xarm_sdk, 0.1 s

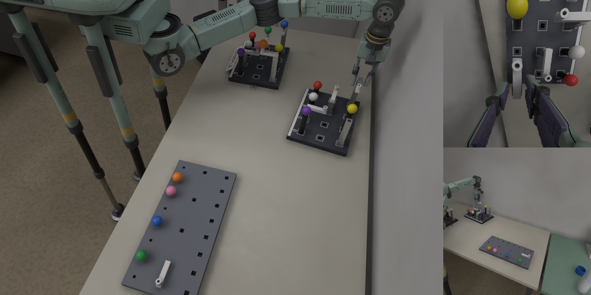R 852 148 150, 0 0 -100, -99 12 0, 28. Base. Camera 667 -814 876, -19 60 -78, 96 28 -1
arm.set_servo_cartesian([852.1, 148.2, 149.8, -180.0, 0.0, -97.0])
arm.set_gripper_position(200)
base.move(0.0, 0.0, 0.0)

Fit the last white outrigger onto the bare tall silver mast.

arm.set_servo_cartesian([851.7, 147.6, 155.8, -180.0, -0.1, -97.0])
base.move(0.0, -0.1, 0.0)
